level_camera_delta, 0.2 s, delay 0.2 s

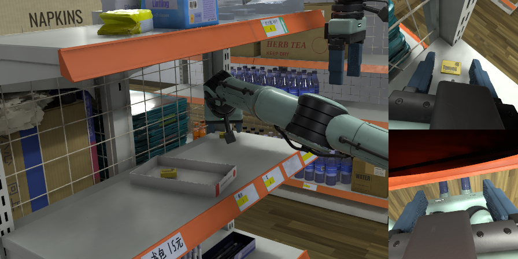R 325 196 1010, 0 100 0, 61 0 79, 94. L 69 364 1211, 8 65 76, 99 0 -10, 59. Camera 395, -1 29 96, 100 5 0

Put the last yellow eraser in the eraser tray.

L500511505500497500500
